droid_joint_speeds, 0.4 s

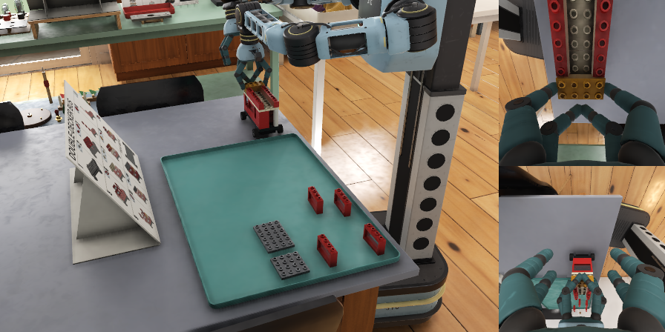R joints 59 57 -52 98 -86 95 24, 471 -241 918, -8 34 -94, -97 -22 1, 80, tips 19 -48 131, 19 48 131, -19 48 131, -19 -48 131. L joints 79 -10 -83 64 -103 93 85, 445 -124 880, -2 -1 -100, 98 21 -2, 56, tips 19 34 130, 19 -38 131, -19 -5 130, -19 4 130. Torso joints 651. Base. Camera 574 1417 1510, -6 -85 -52, -100 9 -3

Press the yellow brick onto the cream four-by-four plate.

[0.00, -0.01, 0.00, -0.01, 0.00, 0.00, -0.01, 0.29, 0.000, 0.000, 0.000, 0.000, 0.000, 0.000, 0.000, 0.000, 0.000, 0.000, 0.000, 0.000, -0.02, 0.00, -0.02, -0.02, -0.01, -0.02, -0.02, 0.63, 0.000, 0.002, 0.003, 0.000, 0.000, 0.000, 0.000, 0.000, 0.000, 0.000, 0.000, 0.000, 0.000, 0.000, 0.000, 0.000]
